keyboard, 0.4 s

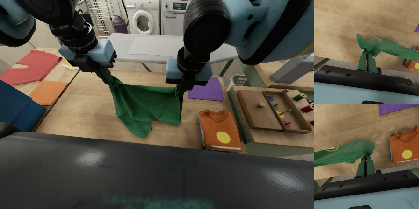R 79 287 235, -1 99 10, 100 2 -8, 4. L -166 249 261, 3 99 10, 100 -2 -9, 5. Base. Head 6 57. Camera 1331, 0 84 54, 100 0 0

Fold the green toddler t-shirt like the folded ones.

R> d1 f33 w26 i1 x4 L> d2 f21 w26 i1 x3
